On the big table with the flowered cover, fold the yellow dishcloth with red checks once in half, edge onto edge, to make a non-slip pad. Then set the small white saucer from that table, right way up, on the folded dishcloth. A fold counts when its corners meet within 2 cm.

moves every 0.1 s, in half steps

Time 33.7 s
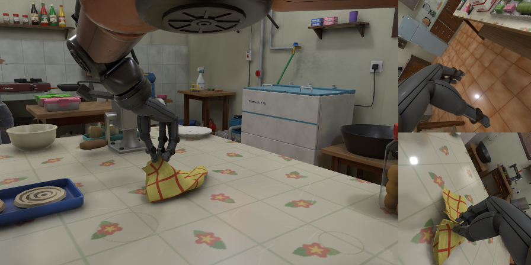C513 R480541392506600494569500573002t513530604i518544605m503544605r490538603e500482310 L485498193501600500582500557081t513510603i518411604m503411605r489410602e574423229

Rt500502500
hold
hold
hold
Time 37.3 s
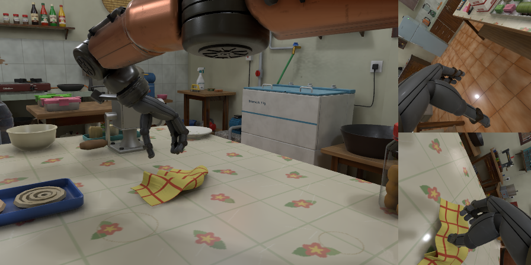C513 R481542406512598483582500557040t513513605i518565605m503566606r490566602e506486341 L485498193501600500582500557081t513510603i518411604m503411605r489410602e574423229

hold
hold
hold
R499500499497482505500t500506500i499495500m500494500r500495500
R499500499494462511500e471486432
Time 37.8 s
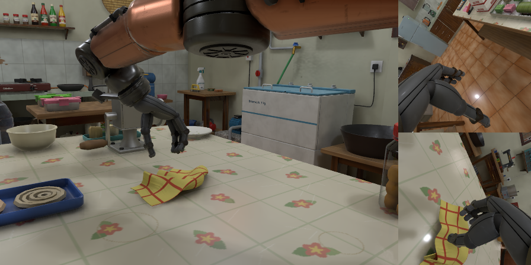C513 R481542406511598483579502561038t513514605i518564605m503565606r490566602e506485340 L485498193501600500582500557081t513510603i518411604m503411605r489410602e574423229

R497498497491444516500i500495500r500495500
R499496499488432519500t500509498i500496499m500498499r500497500
R499496499485426519500t500501500i500499500m500499500
R499500499482424516500t500499500
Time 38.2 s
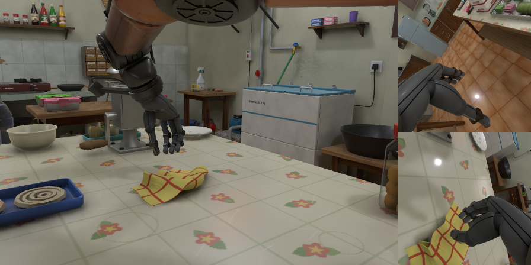C513 R480542406507597478541517589025t513522604i518559605m503560605r490560602e501476326 L485498193500600500582500557081t513510603i518411604m503411605r489410602e574423229

R496502498481426515500e506442500
R496502498478426512500
R494502500477424507500
R493502498476426503500
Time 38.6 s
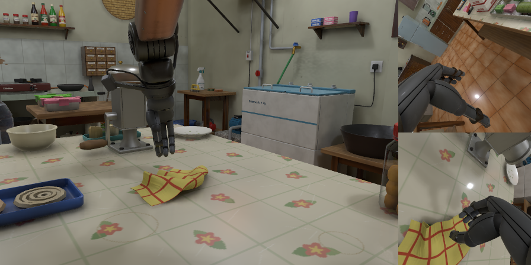C513 R479542405515594469487533593028t513519604i517560605m503559606r490560602e504464330 L485498193501600500582500557081t513510603i518411604m503411605r489410602e574423229

R493504498475426499500
R493504498475426496500e519500558
R492504497476426494500
R492508497476428492500
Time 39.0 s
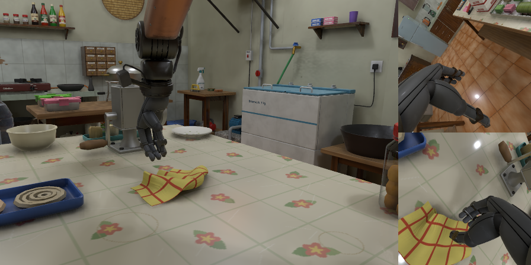C513 R478543404536587466443549566028t513519604i517560605m503559606r490560602e508462342 L485498193500600500582500557081t513510603i518411604m503411605r489410602e574423229

R495514497481438490500
R496524498488454492500
R497532497493476495500
R504538496
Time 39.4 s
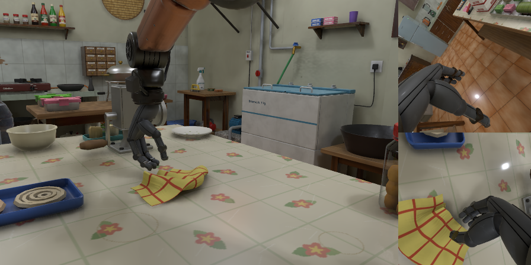C513 R477548404552581473428559537028t513519605i517560605m503559606r490560602e511470349 L485499193501600500582500557081t513510603i518411604m503411605r489410602e574423229

R513526494
R518510490
R518500490e492486483
R515500492
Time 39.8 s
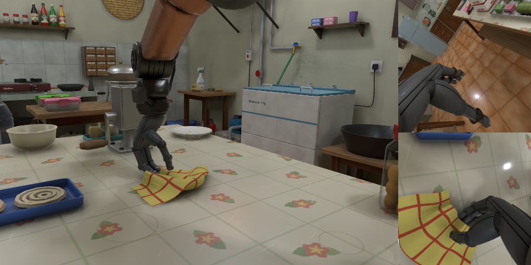C513 R480552403552581473428559537028t513519605i517560605m503559606r490560602e510469347 L485498193501600500582500557081t513510603i518411604m503411605r489410602e574423229

R507500496
hold
hold
R493488507
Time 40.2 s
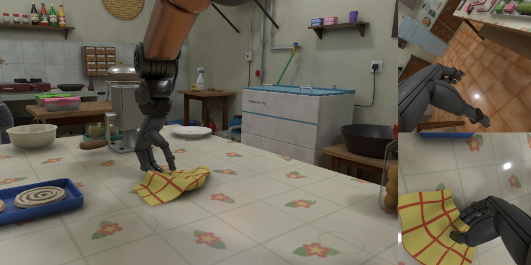C513 R482552402552581473428559537028t513519605i517560605m503559606r490560602e509469347 L485498193501600500582500557081t513510603i518411604m503411605r489410602e574423229

R486474515
R489466521
R493464519
R499476511
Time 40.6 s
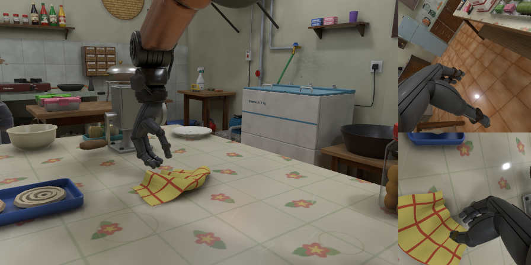C513 R479545406552581473428559537028t513519605i517560605m503559606r490560602e511469350 L485498193501600500582500557081t513510603i518411604m503411605r489410602e574423229

R501490504
R500498500
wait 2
Rt500497500i500504501m500497498r500499499
Rt500488502i499514502m501486488r500489494
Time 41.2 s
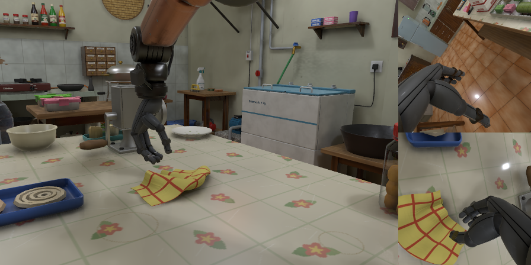C513 R479544406552581473428559537029t513519605i517560605m503559605r490560602e511468350 L485498193501600500582500557081t513510603i518411604m503411605r489410602e574423229

Rt500478500i497523500m501480474r501478480
Rt500475498i495524497m501482463r502476464
Rt500481497m501490473r502486461
Rm501497486r501495477
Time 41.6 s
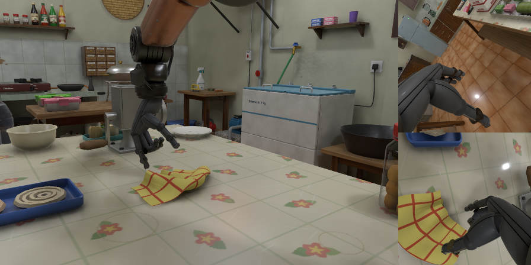C513 R479544406552581473428559537052t512497605i514585605m504537573r491535574e511468350 L485498193501600500582500557081t513510603i518411604m503411605r489410602e574423229

Rm501499495r500500489
Ri500501500m500501496r500500496
hold
hold
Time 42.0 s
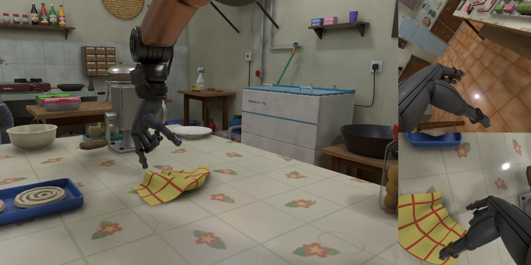C513 R479544406552581473428559537061t512489603i512590604m505537563r492534556e511468350 L485498193501600500582500557081t513510603i518411604m503411605r489410602e574423229

hold
Rt500516502i500489502
R500500500500498500500t500517502i500488502
R501502499i500487501
R501504499t500509500i500489500
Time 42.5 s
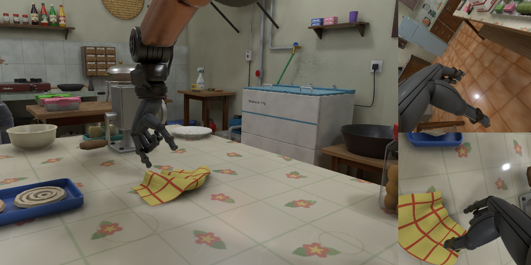C513 R479544406552581473428559537040t512504605i513577606m505537563r492534555e511468350 L485498193501600500582500557081t513510603i518411604m503411605r489410602e574423229

R501504499499498499500t500509500i500490500
Rt500510500i500490500
R503504500500498497500t500509500i500489500
R501504499500498497500t500507499i500495499
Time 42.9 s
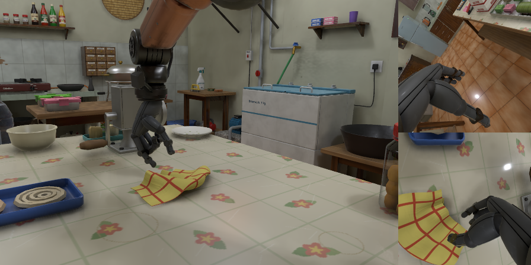C513 R480545406554580473428560536024t513515605i513564606m505537563r492534555e511469350 L485498193501600500582500557081t513510603i518411604m503411605r489410602e574423229

R501506499497498497500t500502499i500495499
R503506500t500502499i500495499
R503508500500498497500t501509498i502487498m500500498r500500498
R501506499500498497500t500504500i500496500m500500499r500501500
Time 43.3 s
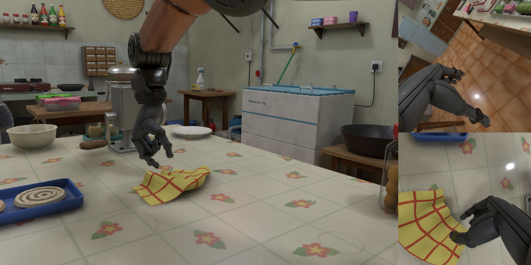C513 R480547406556579473429562534015t513520604i513556605m505537562r492534555e511471351 L485498193501600500582500557081t513510603i518411604m503411605r489410602e574423229

R501506499499498499500t501514497i501488497m500500498r500501498
R503508500499498499500t500496501i499507501m500500501r500500501
R501508499
R501508499499498499500
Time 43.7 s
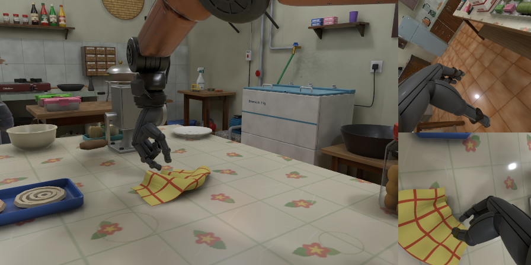C513 R480549406557578474429563533011t513523604i513556605m505537562r492534555e512473352 L485498193501600500582500557081t513510603i518411604m503411605r489410602e574423229

R501508499
R501508499499500499500
R501508499
R503510500
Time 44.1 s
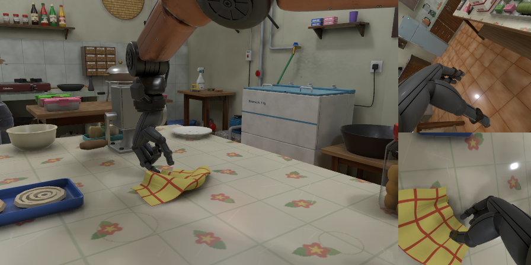C513 R480551405558577473430564532017t513519604i513560605m505537562r492534555e512475352 L485498193501600500582500557081t513510603i518411604m503411605r489410602e574423229

R506506497
R512502495
R513498494
R513498494
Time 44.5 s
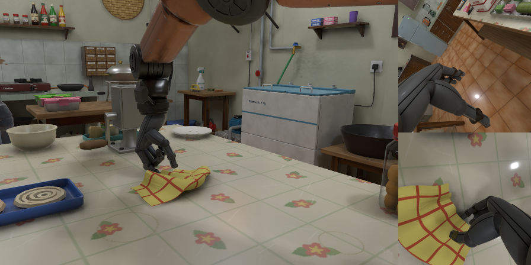C513 R482551405558577473430564532017t513519604i513560605m505537562r492534555e511473351 L485498193501600500582500557081t513510603i518411604m503411605r489410602e574423229

R513500494
R512500495
R507498496
hold
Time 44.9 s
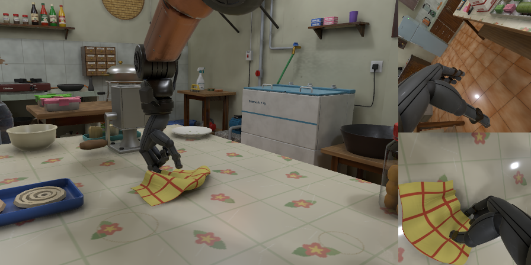C513 R485551403558577473430564532017t513519604i513560605m505537562r492534555e511471349 L485498193501600500582500557081t513510603i518411604m503411605r489410602e574423229

hold
hold
R499500501t500505500i500496500
hold
R497500503t500505500
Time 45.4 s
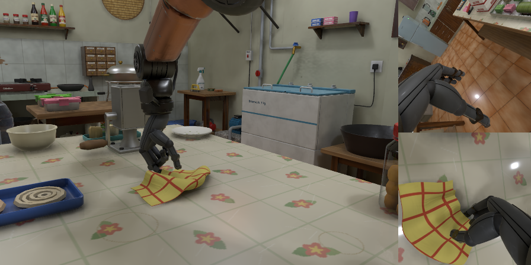C513 R484552404558577473430564532012t513522604i513557605m505537562r492534555e511471350 L485498193501600500582500557081t513510603i518411604m503411605r489410602e574423229

R496498501t500504500i500496500
R496498501t500504500i500496500
R496498501t500504500i500496500
Rt499504500i500496500
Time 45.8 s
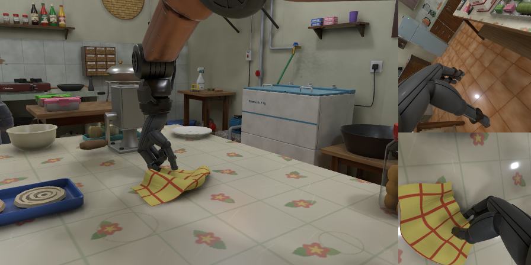C513 R483551404558577473430564532006t513527604i513553605m505537562r492534555e511472350 L485498193501600500582500557081t513510603i518411604m503411605r489410602e574423229

R497500503t499504500i500496500
R497500503t499504500i500496500
R497500503t500504500i500495500
Rt500504500i500495500
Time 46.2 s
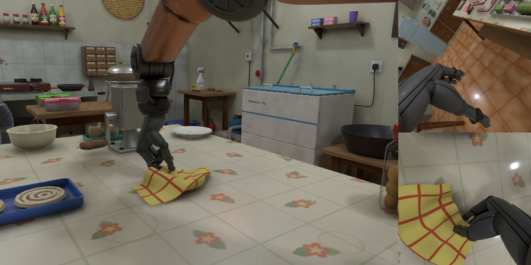C513 R483551404558577473430564532000t512531605i513548605m505537562r492534555e511473351 L485498193501600500582500557081t513510603i518411604m503411605r489410602e574423229

Rt500505500i500495500
Rt500505500i501495499
R501498499501500501500t500506500i501494499
R504494496505500512500t500508499i501493498
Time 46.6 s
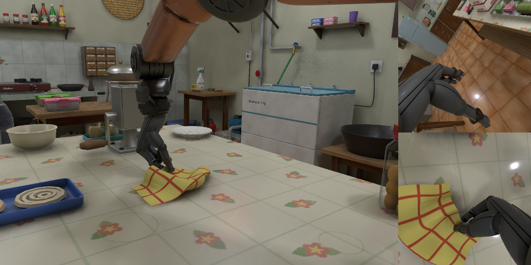C513 R483552404558577474430564532000t512534606i514546606m505537562r492534555e511472351 L485498193501600500582500557081t513510603i518411604m503411605r489410602e574423229

R510488493511500525500t501511497i502490497e492436464
R515482489519502539500t503529488i505472487m500500498r500500498e501406462
R519480488523504547500t506542475i509460473m500500497e521390476
R523482487522504545500t507546470i510458468r500500497e540396499
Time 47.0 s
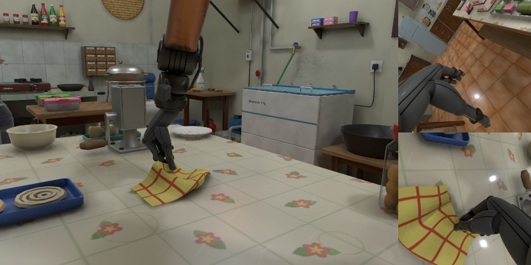C513 R484549403534592483416538539000t513535606i514545606m505537560r492534554e512454344 L485499193501600500582499557081t513510603i518411604m503411605r489410602e574423229

R523486487520502541500m500500497e551414518
R523486487519502539500r500500498e552432526
R524484484518504535500m500500497r500500498
R524484484518506532500r500500498
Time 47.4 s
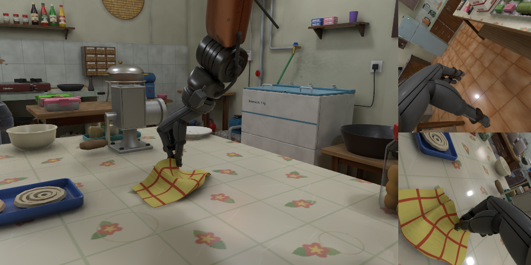C513 R489546400506600496411507545000t512536605i514545606m505537557r492534551e522439348 L485498193501600500582500557081t513510603i518411604m503411605r489410602e574423229

R528482483521506538500m500500497r500500498
R533478483526506544500r500500498
R539478481529508547500m500500498r500501498
R544482477527510545500m500501498r500501498
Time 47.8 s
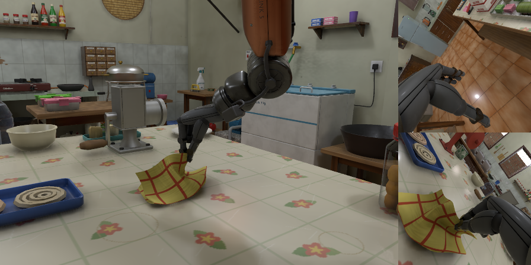C513 R495542396476596514416472547000t512536605i514545606m505537555r492534549e521438346 L485498193501600500582500557081t513510603i518411604m503411605r489410602e574423229

R548488473526510541500
R551492467523510538500r500501499e484554527
R549496467520510531500e515544556
R541498474516508526500r500501499e542530580
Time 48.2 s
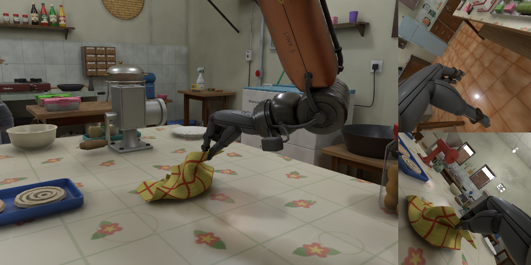C513 R504540390453582532431443546000t511536605i514545606m505538553r492535547e520447353 L485499193501600500582499557081t513510603i518411604m503411605r489410602e574423229

R526496484510506518500e540520563
R510498493505502509500i510459469e518510529
hold
hold
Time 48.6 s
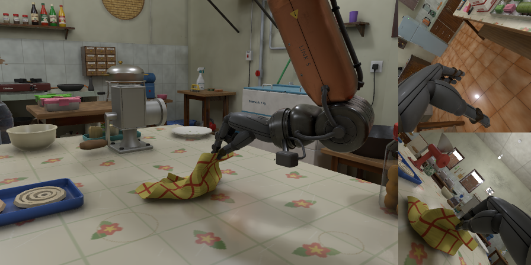C513 R508539388448576538438435544000t510537605i514544606m505538553r492536547e525450361 L485498193500600500582500557081t513510603i518411604m503411605r489410602e574423229

hold
hold
hold
hold
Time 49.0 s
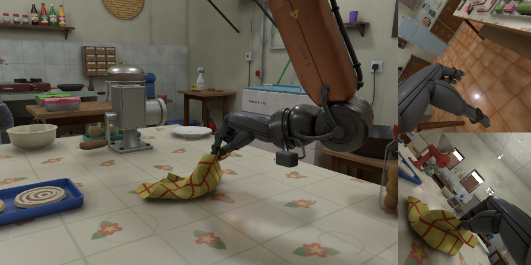C513 R508539388448576538437436544000t509539604i514544606m505538553r492536547e525450361 L485498193501600500582500557081t513510603i518411604m503411605r489410602e574423229

hold
hold
hold
R510502493496500496500
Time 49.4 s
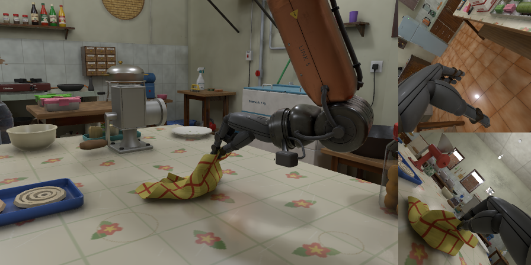C513 R508539388448577537437436544000t509539604i514544606m505538553r492536547e525450361 L485498193501600500582500557081t513510603i518411604m503411605r489410602e574423229

R521504487492502491500
R527506482489504485500
R531510480488502484500t511541472
R531516480488502484500
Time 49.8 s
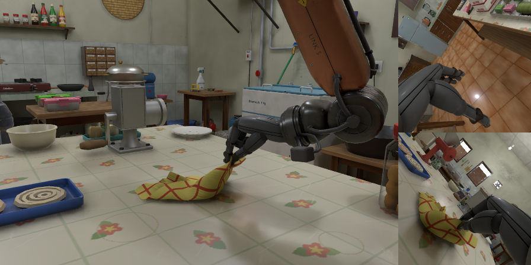C513 R514542384457585532432447550000t508539604i514544606m505538553r492536547e526447360 L485498193501600500582500557081t513510603i518411604m503411605r489410602e574423229

R529520482489504485500
R524518484491502487500
R519514488492502491500
R509506495496502496500i509460469
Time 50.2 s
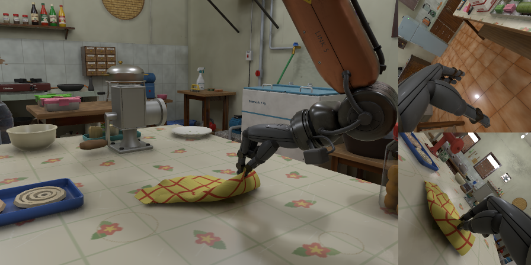C513 R518545381464589527429455554000t508540604i514544605m505538553r492536547e526447360 L485498193501600500582500557081t513510603i518411604m503411605r489410602e574423229

R503502497
hold
hold
hold
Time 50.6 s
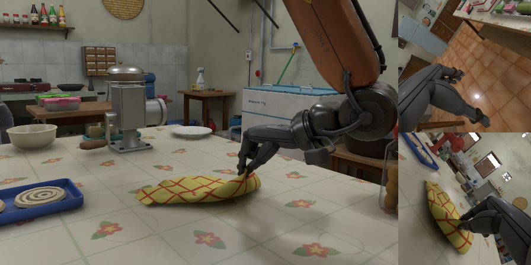C513 R519545381465590527429456555000t508540604i515544605m505538553r492536547e526447359 L485498193501600500582500557081t513510603i518411604m503411605r489410602e574423229

hold
hold
Rt511537476i508463473r500500501
Rt507517491i503481489m500500502r500499503
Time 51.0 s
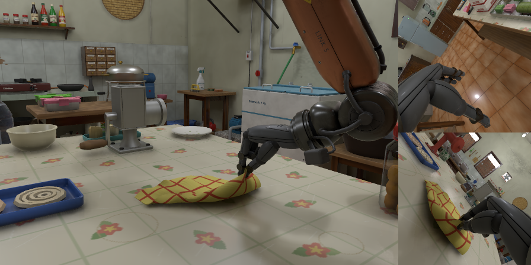C513 R519545381465590527429456555000t508540604i515543605m505538553r492536547e526447359 L485498193501600500582500557081t513510603i518411604m503411605r489410602e574423229

Rt505490500i500506499m500499505r500500506
Rt504475501i498524500m500499506r500498507
Rt506469500i497528500m500500505r500498506
Rt505475500i498523500r500499503
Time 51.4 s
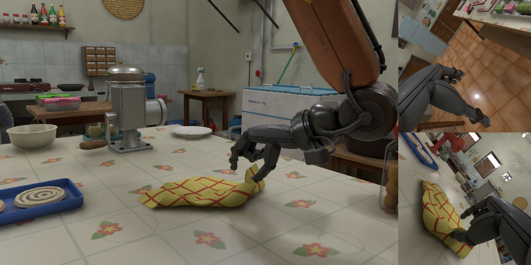C513 R519545381465590527429456555023t512516605i513565605m505537559r492534555e526447359 L485498193501600500582500557081t513510603i518411604m503411605r489410602e574423229

Rt501490499i499507500m500499504
Rt500499500i500499500
hold
Ri500498500
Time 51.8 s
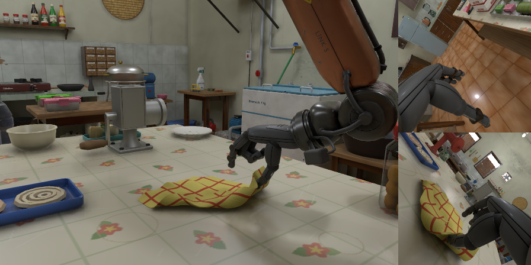C513 R519545381465590527429456555028t513511604i513567605m505536563r492534555e526447359 L485498193501600500582500557081t513510603i518411604m503411605r489410602e574423229

hold
hold
hold
hold
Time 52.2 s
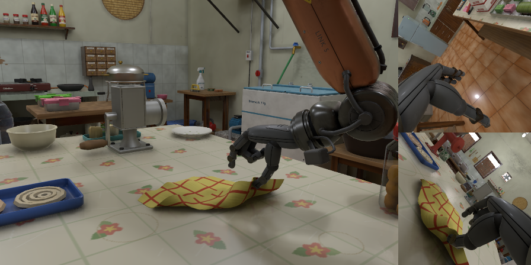C513 R519545381465590527429456555028t513511604i512567605m505536563r492534555e526447359 L485498193501600500582500557081t513510603i518411604m503411605r489410602e574423229

hold
hold
R499494501496498496500
R496482504488498484500e514438468
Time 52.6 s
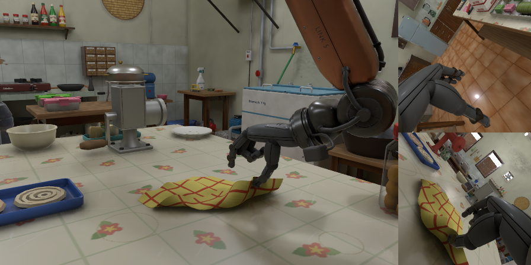C513 R519545381468591524427459555028t513511604i512567605m505536563r492534555e526445359 L485498193501600500582500557081t513510603i518411604m503411605r489410602e574423229

R490468507477500472500e525400438
R485460508472502463500e540384421
R482462513467510460500e549396426
R479472516463522458500e543428443
